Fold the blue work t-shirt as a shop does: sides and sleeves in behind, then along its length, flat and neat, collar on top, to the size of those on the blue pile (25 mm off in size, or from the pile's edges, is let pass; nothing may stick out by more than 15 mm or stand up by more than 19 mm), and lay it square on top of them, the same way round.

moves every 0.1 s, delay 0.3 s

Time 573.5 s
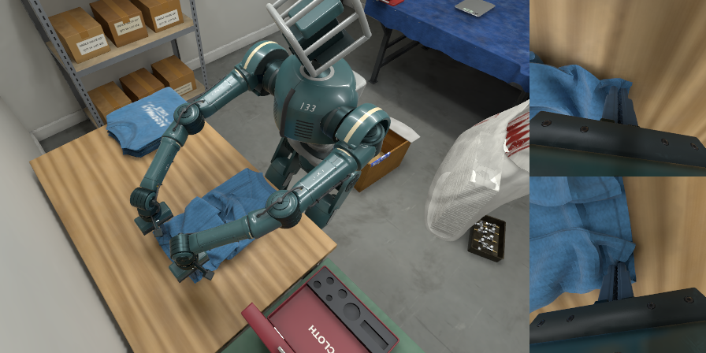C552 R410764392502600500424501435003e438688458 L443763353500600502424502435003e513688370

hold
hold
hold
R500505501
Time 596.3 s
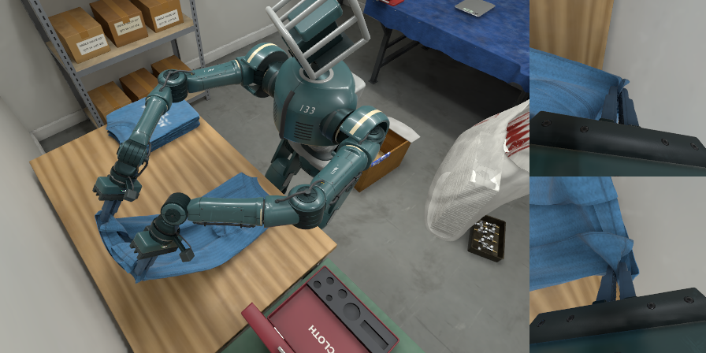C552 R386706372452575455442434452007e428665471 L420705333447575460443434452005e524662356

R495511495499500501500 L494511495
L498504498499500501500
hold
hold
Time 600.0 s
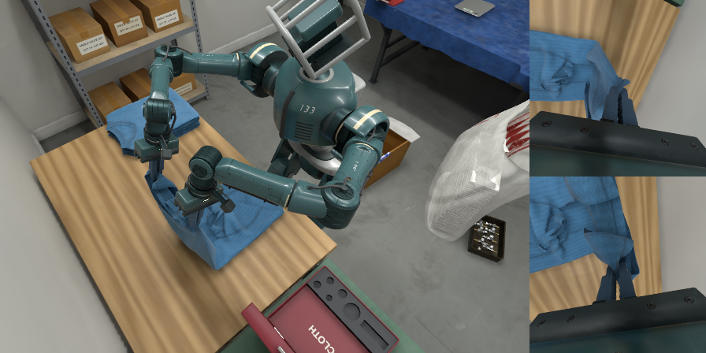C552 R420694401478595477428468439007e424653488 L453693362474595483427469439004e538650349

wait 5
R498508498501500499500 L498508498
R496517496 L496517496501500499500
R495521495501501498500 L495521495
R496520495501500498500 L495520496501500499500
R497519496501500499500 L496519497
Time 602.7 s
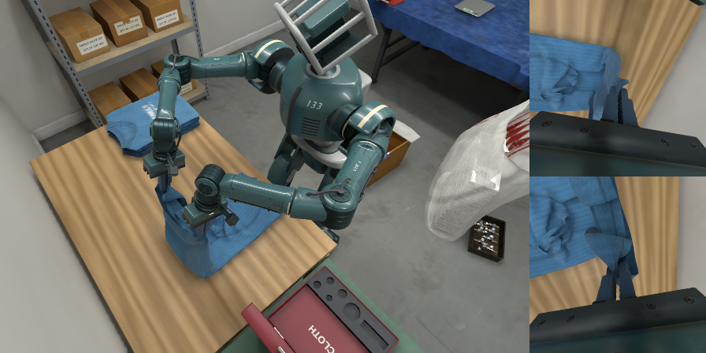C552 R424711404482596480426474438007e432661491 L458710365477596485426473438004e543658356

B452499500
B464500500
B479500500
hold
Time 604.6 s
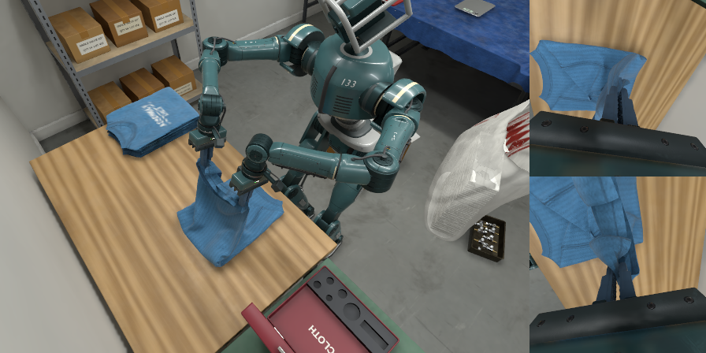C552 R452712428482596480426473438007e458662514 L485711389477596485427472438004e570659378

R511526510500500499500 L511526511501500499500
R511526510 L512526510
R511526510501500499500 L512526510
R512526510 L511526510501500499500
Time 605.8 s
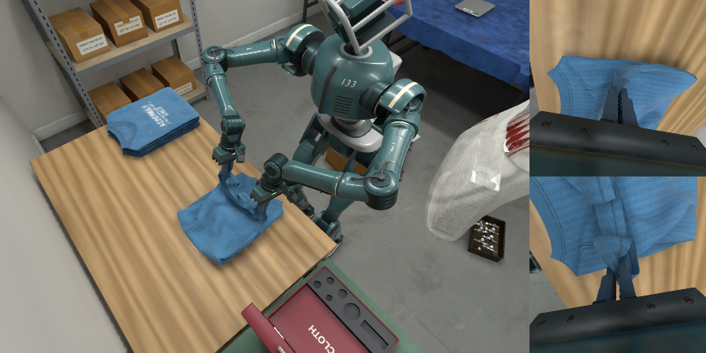C552 R465744441483597482426475437007e456677523 L499743402479597487426476438004e575673375

R506516506501500499500 L506516506
R505515505501500499500 L506515505501500499500e499504501
R505514505 L505514504
R503508503 L503508502501500499500
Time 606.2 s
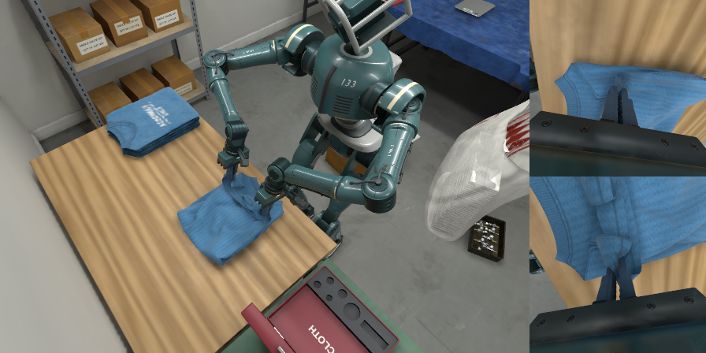C552 R469753444485597483425478437007e457681524 L502752405481597488426478437004e575678375

R501503501
hold
hold
hold
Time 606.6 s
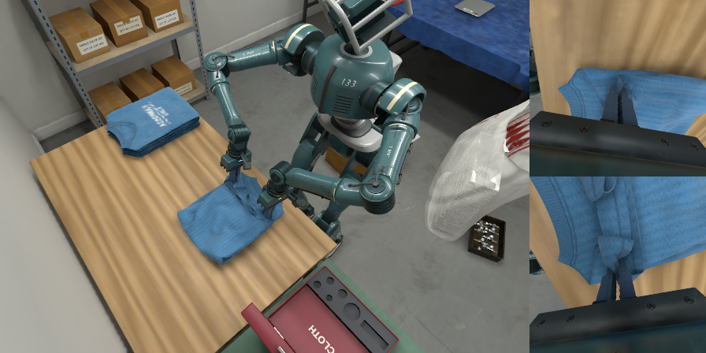C552 R471758446486598484425479437007e457683524 L504757406482598489425479437004e575679375

hold
hold
L499501500
R499500500
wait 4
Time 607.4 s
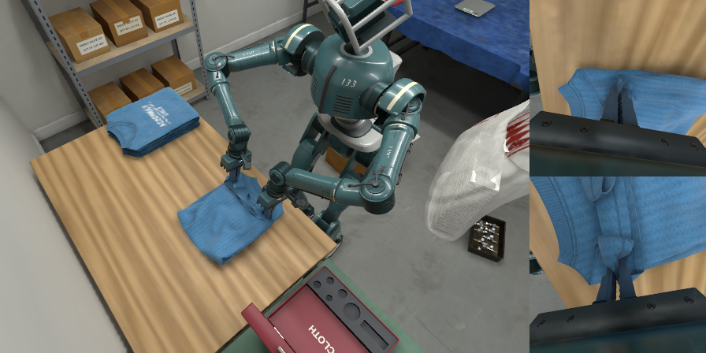C552 R471758446486598484425479437007e457683524 L504757406482598489425479437004e575680376

R501502500501500499500 L501502500
R502504500502500498509 L502504500501500499512
R502504501502500498500 L502504501501500498500
R502502502501500498518 L502502502502500498520
R503500503501500498500 L503500503502500498500
R504500503502500499515 L504499503501500498516
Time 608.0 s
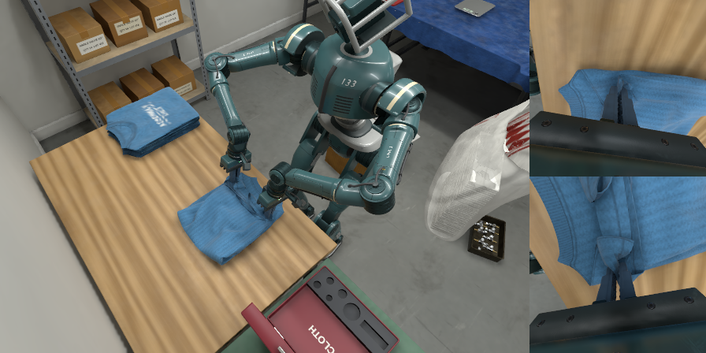C552 R471759446488598485425481437010e457684524 L505758406483598490425480437008e575680376

R504499503502500499500 L505499504501500498500
R505498503501500498511 L505499504502500498511
R504495503501500498500 L504496503
R503491503502500498500e499493499 L503491503502500499500
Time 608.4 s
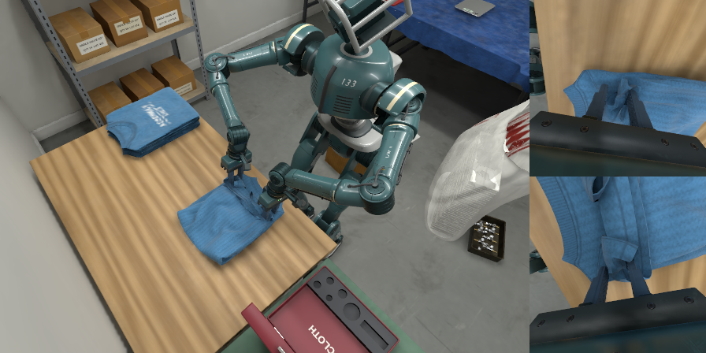C552 R472759447490599487425484436036e457684524 L506758407486599492424484436037e575680376

R501484501503500497500e498488499 L500483501502500498500
R498479498503499497497 L497478498503500497496
R495481496502499497500 L495480496502500497500
R494485495502500498500 L494485494502500497500
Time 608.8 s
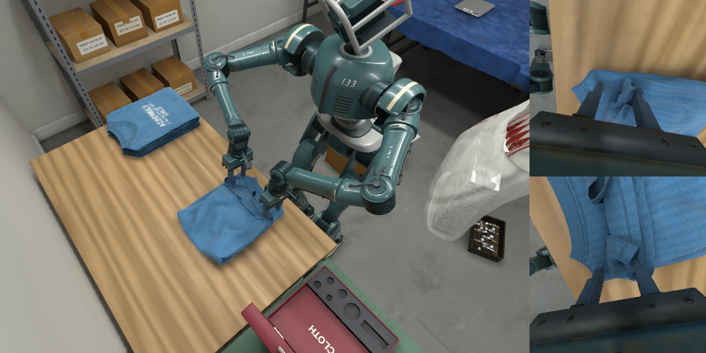C552 R474757448493599489424488436047e457682524 L508756409488599495424487436048e575679375

R494487494502501498500 L493488494
R494488494 L494489495501500498500
R496493496 L496493497501500499500
R498498499
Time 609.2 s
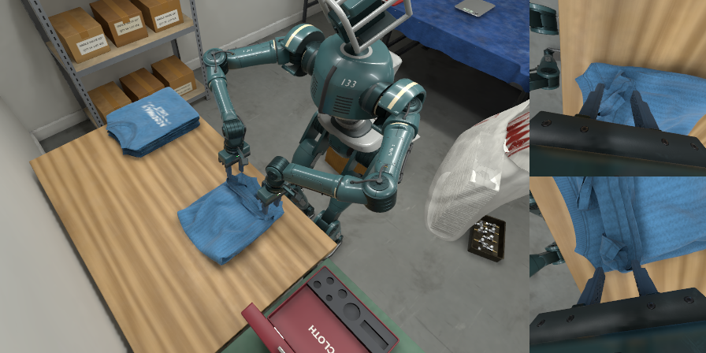C552 R472749447497600493424493435044e457678523 L506748407492600498424492436044e575676375

L500500499
hold
hold
hold
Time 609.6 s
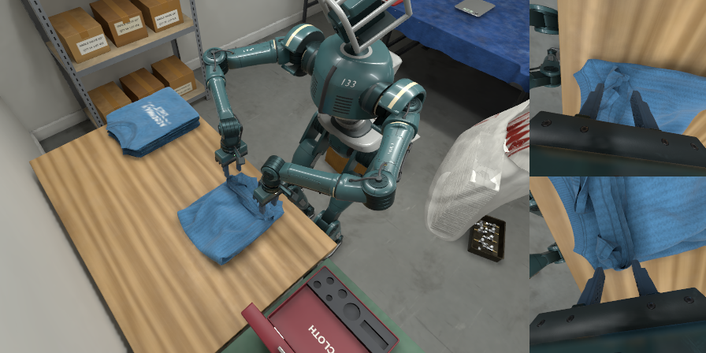C552 R471746445498600494424495436044e457677521 L504745406493600499424494436044e574674376

R496500495502499496480 L494500497504500498480
R492500489503499492500 L488499493507500496500
R490500486503500490500 L485499492509500496500
R490499486502500491500 L485499493509500496500
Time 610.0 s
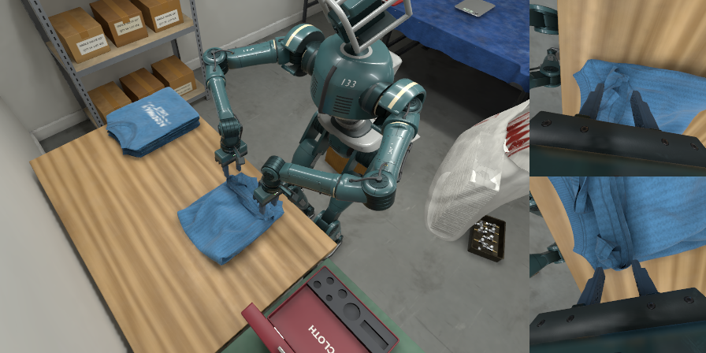C552 R470746445499600494424495436044e457677521 L504745406494600500424495436044e574674375

R490499487502500491500 L485499493509500496500
R490500487502500491488 L485500493508500496488
R490503487503501491500 L486504493508499496500
R491506488502501492500 L487507494508499497500
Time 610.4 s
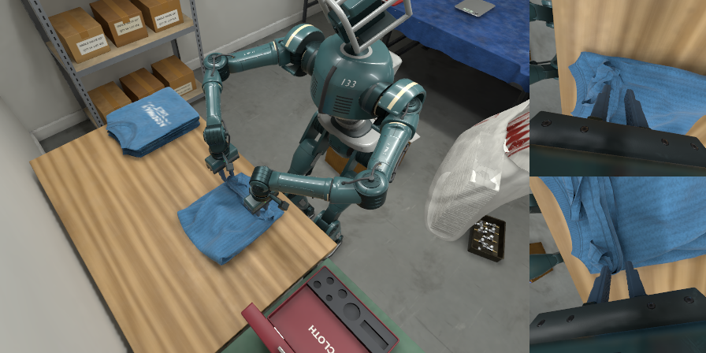C552 R466746439512599498424508435024e458679516 L497745402500599513424508436024e569677378

R492508488502501492500 L488509494508499497500
R492509488502501492500 L488509494508499497500
R492509488502500492500 L487509494507499496500
R492509489502500493488 L488509495507499496488
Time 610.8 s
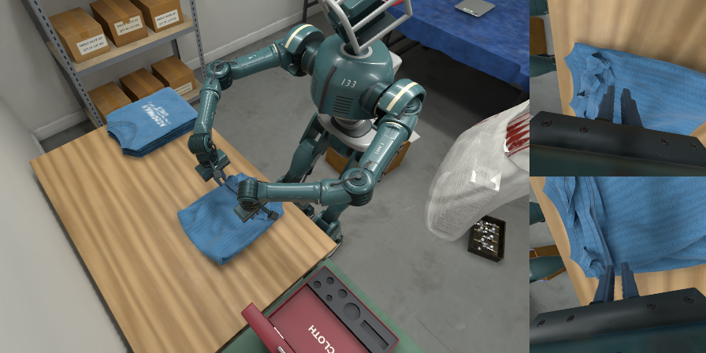C552 R462748434526597501425521437012e460681508 L491747399505597525425520437012e563680382

R495511493502501494500 L493511498506500497500
R498513497503501496500 L498513499504500497500
R500513499503500497500 L499514501503500497500
R501513500503500497500 L500514502502500497500
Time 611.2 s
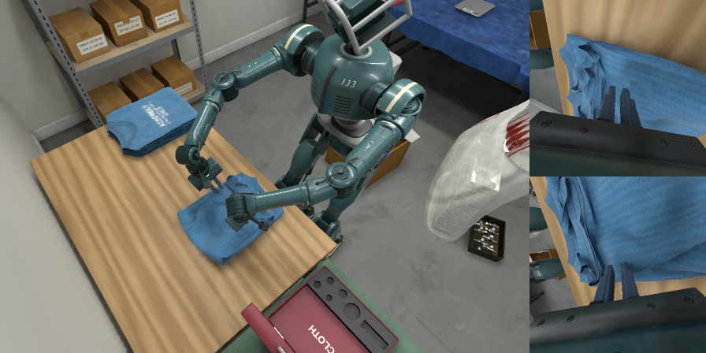C552 R458752430537593504428531438007e466685497 L486750397511593536428532439005e553684391

R505512505 L505512505
R510509509 L509508508
R512505512 L512504509
R512502511 L512502511
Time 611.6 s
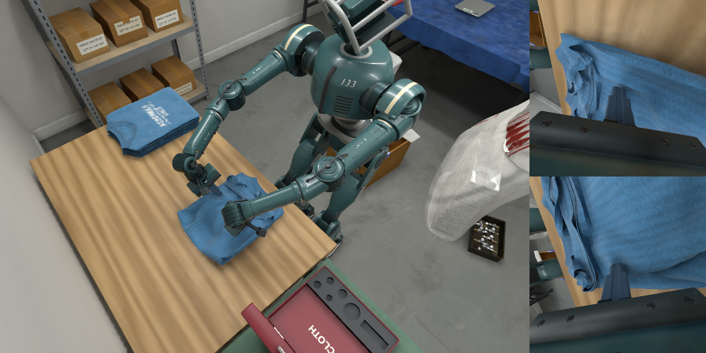C552 R459757430542590508430538440000e472688488 L486756398515591540429537440000e547688400

R508501507 L508501507
hold
hold
L500500500
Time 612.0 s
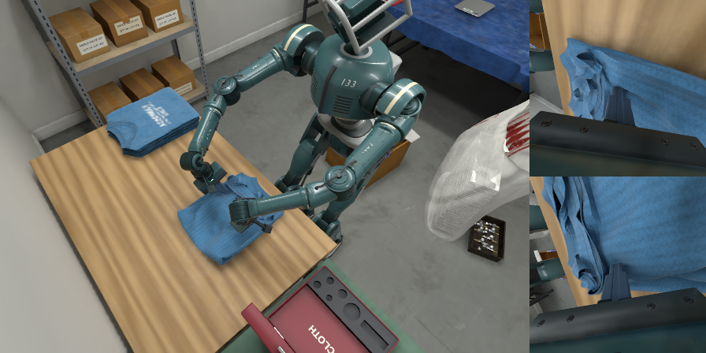C552 R464759434542591508429538440000e467690497 L491758402515591539429537440000e554690392

hold
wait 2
R503501502 L503501502
R506501505 L506501505
R507502506 L507502505
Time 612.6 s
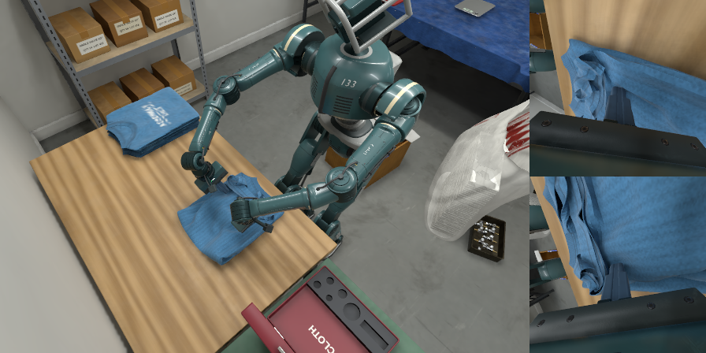C552 R464759434542590508429538440000e467690498 L491758402515591539429537440000e555690391

R506502506 L506502506
R508502508 L508502507
R510501509 L510501508
R511500510 L511500509
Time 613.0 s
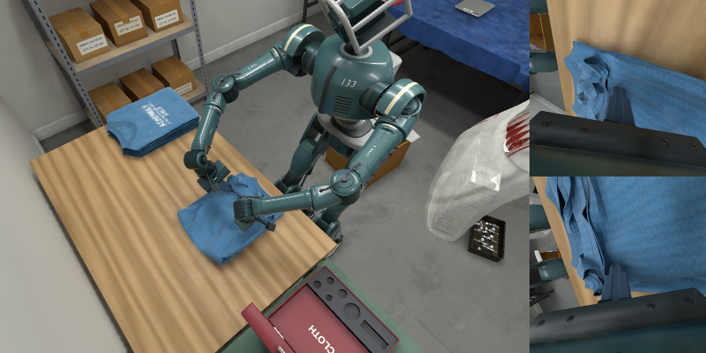C552 R466760436542591508429538440000e465690501 L494759404515591539429537440000e557690389

R511500510 L511500509
R510501509500500501500 L510500508
R509501508 L508500508500499500500
R508500507 L508500507
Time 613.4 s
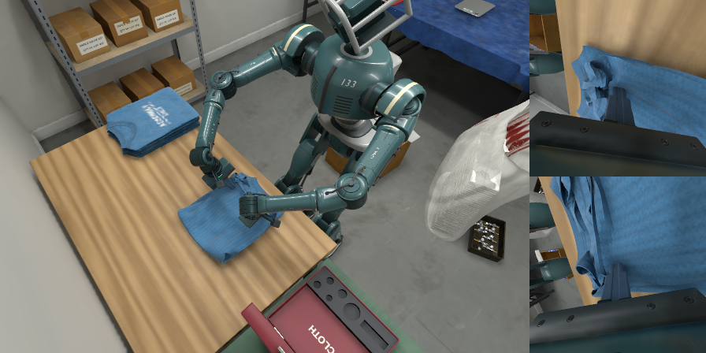C552 R471760440542591508429538440000e463691506 L498759408515591539429537440000e561690386

R508500507 L508500507500500501500
R508500507499500500500 L508500506
R507500507 L508500507
R505500504 L505500504499500500500
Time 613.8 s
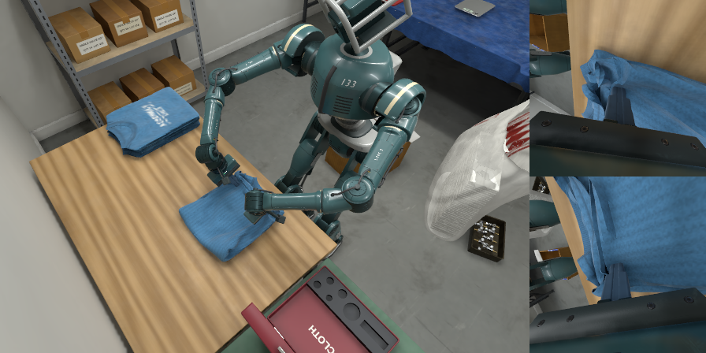C552 R475760443541591508429537440000e462691511 L502759411514591539430537439000e565690383

hold
hold
hold
hold
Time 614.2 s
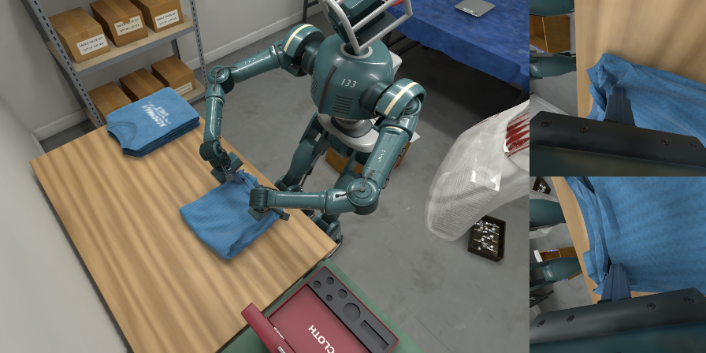C552 R477760445541591507429536440000e461691514 L504759413513591538429536439000e568690381

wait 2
R497500497500500501500 L496501497
R493500494 L493501494
R491500493 L491501493
R492500493 L491500492
R492500493 L491500492
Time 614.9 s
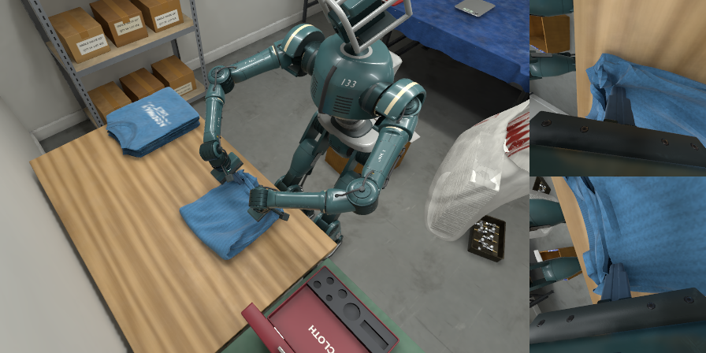C552 R477760445540591507429536440000e461691514 L504759413513591538429536439000e568690381

R492500493 L491500492
R492500493 L491501492500501500500
R492500493 L491501493
R492500493 L491501492
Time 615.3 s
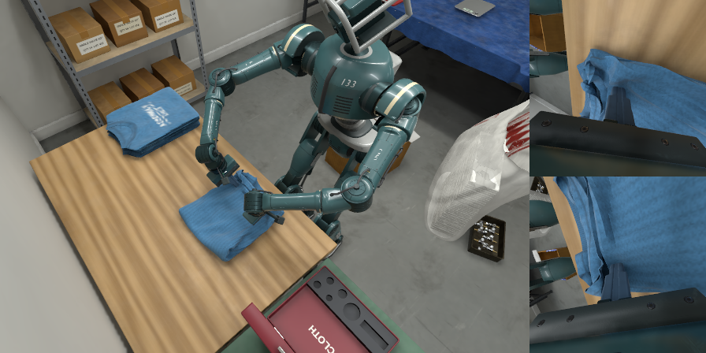C552 R473760442540591507429536440000e462691510 L500759409513591539429536439000e564690384

R493500494 L492500493
R496500496 L495500495
hold
hold
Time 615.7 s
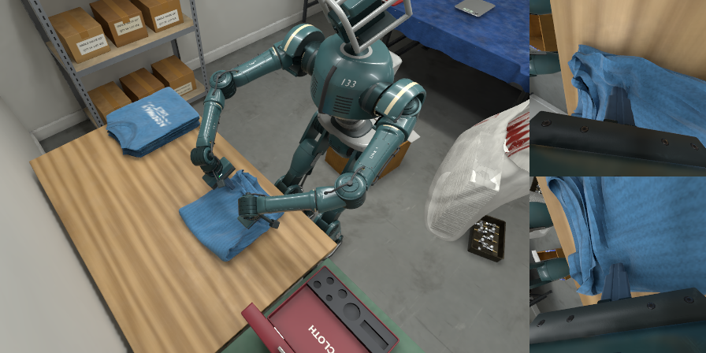C552 R470760439540591507429536440000e463691506 L496760406514591539429536440000e560691387

hold
hold
hold
R498493500499500502500 L501492500498500502500
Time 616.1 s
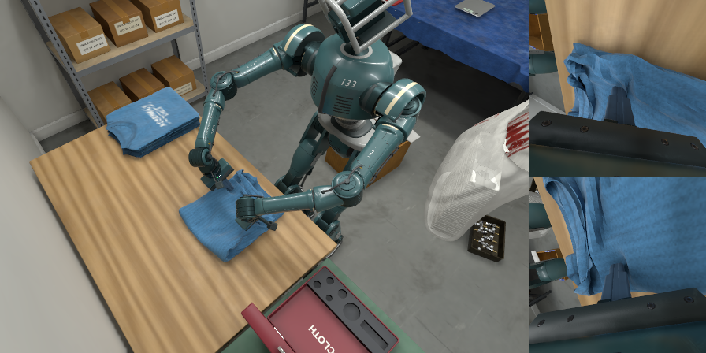C552 R469760438540591507429536440000e464691505 L494760405514591538428536440000e559691388

R497485501498499505500 L503484500496500503500
R498481501497499506500 L503480500495500503500
R498482501498500506530 L504482501495500503530e509483489
R500485504498500506500 L505484502494501503500e510484490
R504487508498499506500 L508486503494501503500
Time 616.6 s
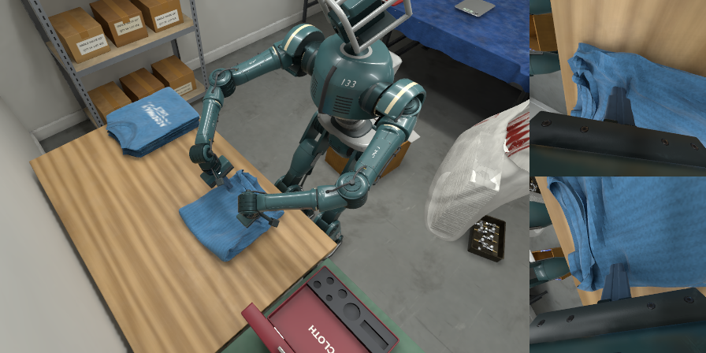C552 R468756438535593505428531438000e462689507 L495755405511593535428532439000e561688385

R506487509498499506500 L509487504494500503500
R505487508498500506500 L509487503494500503500
R505488509498500506500 L509487503495501503500
R505488510498499506540 L510488504495501503540
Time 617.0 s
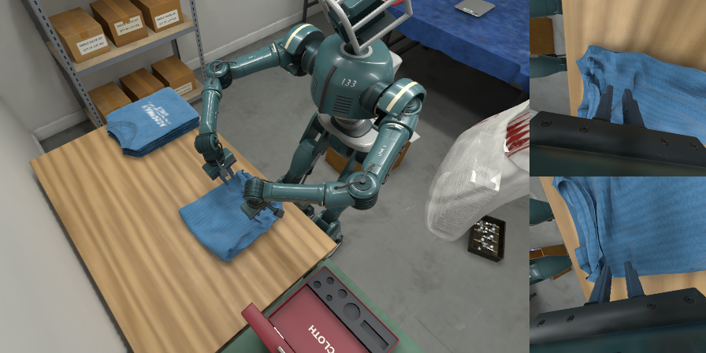C552 R469750440527596503426522437026e460684512 L498748406507596526426522437021e566682381

R508491512497499507500e496490513 L512491506493500503500
R509495513497500509500e496488514 L514494507491500504500
R510496515497500510500e497492513 L516496508490501504500
R509497514498500509500e498495511 L515496507491501504500
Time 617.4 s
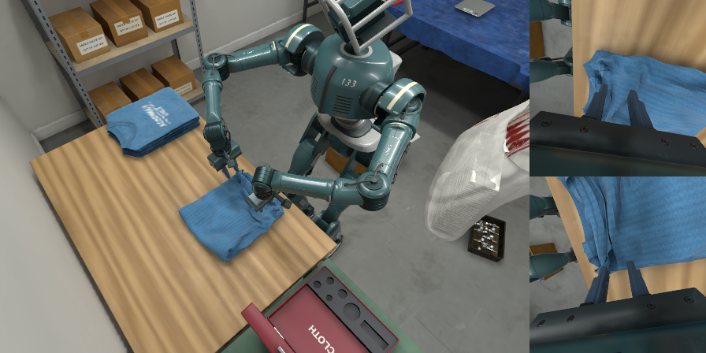C552 R471744444517599499424513436034e457680518 L502743408502598518424513436038e571678377

R506498509499500505500 L509497504495500502500
hold
L500501500
hold
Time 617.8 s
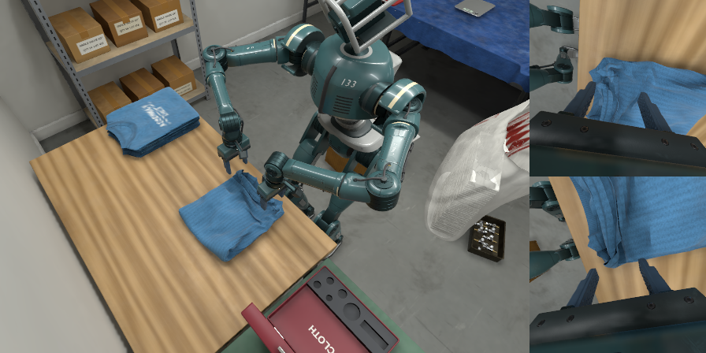C552 R475743450504600496424500436070e456676524 L509741411496600505423500436070e576674374

hold
hold
R499506500502500500482 L502506499500500498482
R499511501504500499500 L503512498500500496500
R499514501505500499500 L504515498500500495500
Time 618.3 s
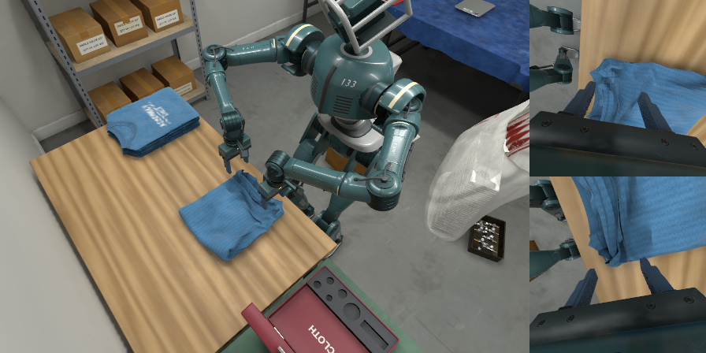C552 R475742450504600496424500436070e456676525 L509741411496600505424500435070e576673374

R499514502504500499500 L504514499501500495500
R499514502504500499500 L504514499501501496500
R499513501504500498500 L504514499501501496500
R501512502504500498500 L504513500501500496500
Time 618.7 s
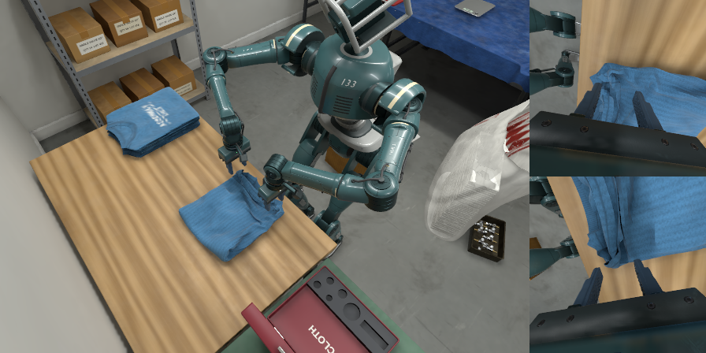C552 R475746450505600500424504436052e456677523 L510745410501600504424504435052e575675375

R503512503503500498500 L505513503502500497500
R504511504502500498500 L505512505502500498500
R504510504502500497500 L505511505502500498500
R505509504 L504510504
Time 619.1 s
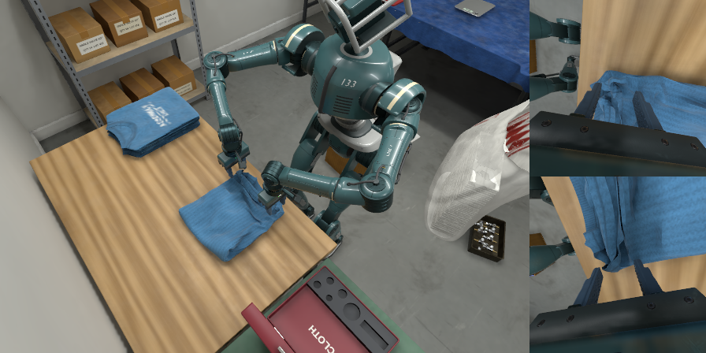C552 R475752451507600506424510436052e457680520 L512751410508600506424510436052e573678376

R505509504 L504508504
R505508504 L504506504
R505507504 L504506503
R503505503 L503505502
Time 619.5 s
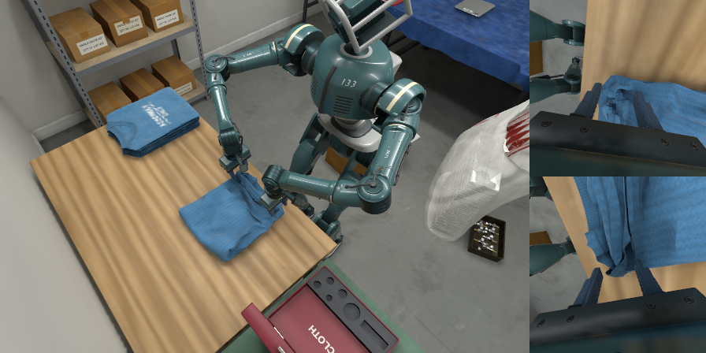C552 R477757453511599509424514436052e458683519 L514756412511599509424514436052e573681377

hold
L500500500
hold
hold
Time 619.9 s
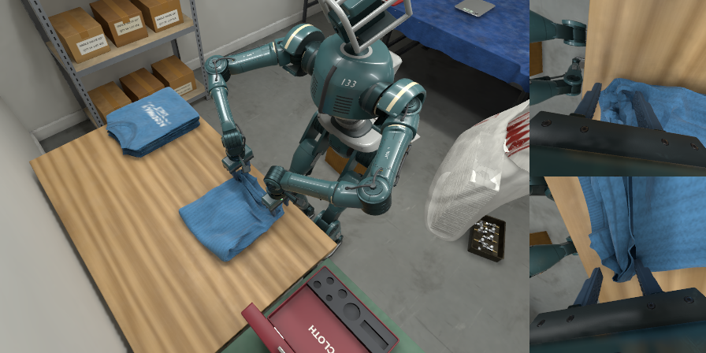C552 R479760454510599509424514436052e458684520 L516759413510599509424514436052e574682376

hold
R500501500 L500501500
R500502500 L500502500
R500502500 L500503500
R500502500 L500503500
R500503500 L500503500
R500503500 L500503500
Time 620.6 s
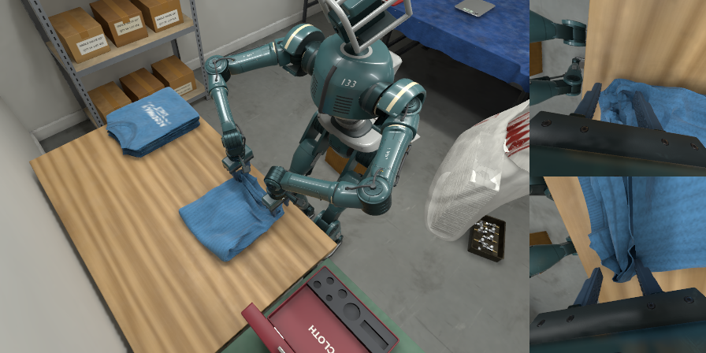C552 R479760454510599509424514436052e458684520 L516759413510599509424514436052e574683376

hold
R500501500 L500502500
R500502500 L500502500
hold
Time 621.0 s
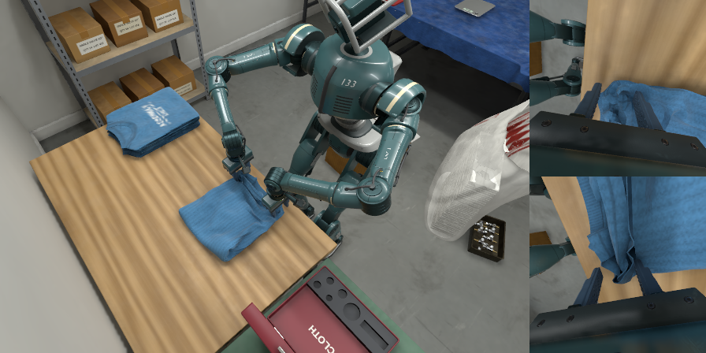C552 R479761454510599509424514436052e458685520 L516760413510599509424513436052e573683377

L500501500
R500502500 L500502500
hold
hold
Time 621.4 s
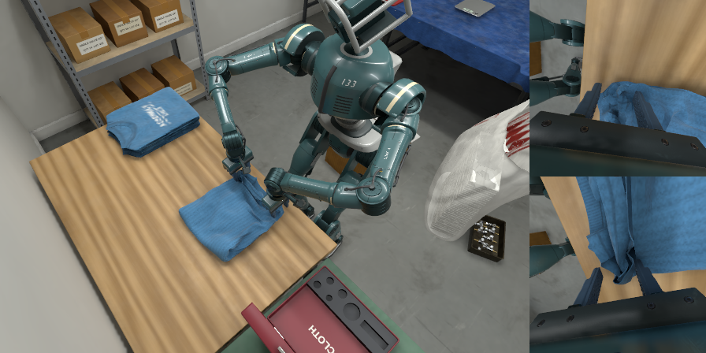C552 R479761454510599509424514436052e458685520 L516761413510599509424513436052e573683377

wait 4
L500502500
R500502500
hold
L501502500
R500503500
L500503500
hold
R500502501
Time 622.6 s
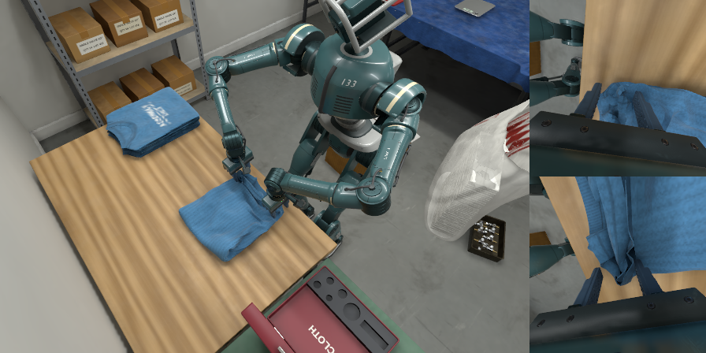C552 R479762454510599509424513436052e458685520 L516761413510599508424513436052e573684377

hold
R500502500
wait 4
R502502501 L502502501
R504503504500500500500 L504503504
R506503506 L506503506500499500500
R508503507500500500500 L508503507
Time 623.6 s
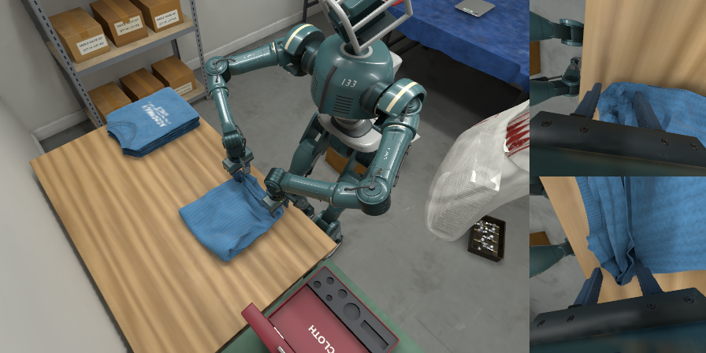C552 R479762454510599509424513436052e458685520 L515761413510599508424513436052e573684377

R509503508499500501500 L509503507500500500500
R509503508 L509503507499500500500
R508503508500500501500 L508503506499500501500
R508503508500500501500 L508503506
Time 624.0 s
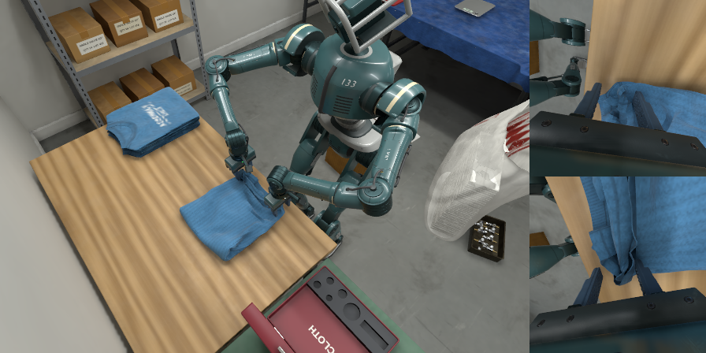C552 R481762456508599507424511436052e458685522 L517761415509599507424511436052e574684376

R508503508 L509503507500500500500
R508503508500500500500 L509503507499500500500
R509503508499500501500 L509504507499500500500
R509504508 L508503506499500501500
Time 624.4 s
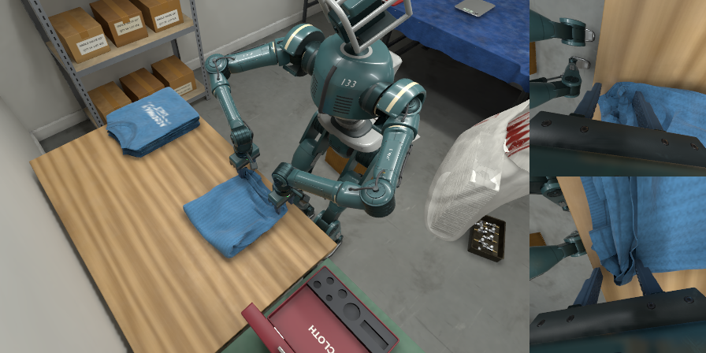C552 R484762459506600505424508436052e457685524 L520762417506600506424509435052e576684376

R507503506500500500500 L507503506
R504503504 L505503503
hold
hold
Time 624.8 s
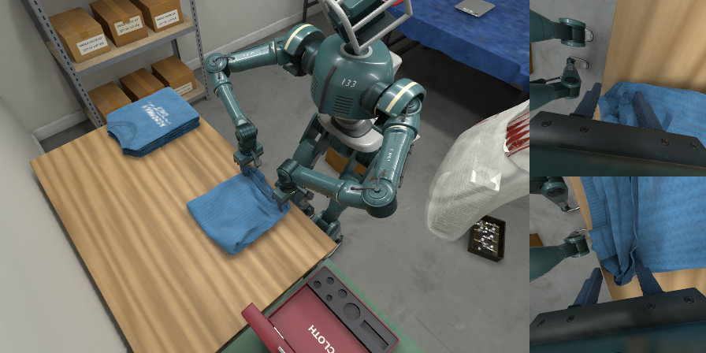C552 R487762461504600503424505436052e457686526 L523762420504600503424505435052e577684375

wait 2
R502503503500500500500 L503503501500500500500
R504504504497500504500 L504505502496500504500
R505505505494500508500 L505505503493500508500
R505505505493500509500 L505505503492500509500
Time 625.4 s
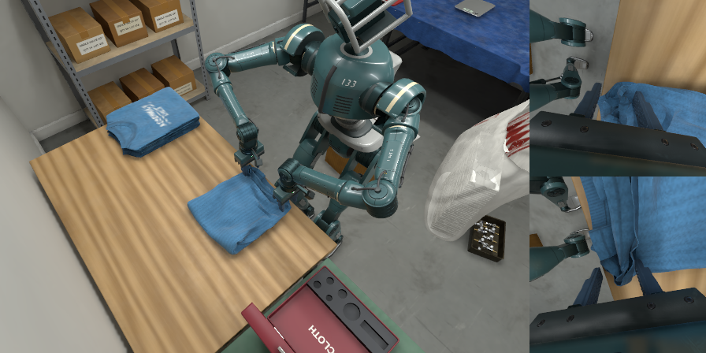C552 R487762461503600503424504436052e457686527 L523762420504600503424505435052e577684375

R504504504492500510497 L504504502492500509497
R502504502491500510500 L502504501491500510500
R501504501491500510496 L501504501491500510494
R501503501492500510500 L501503501491500510500
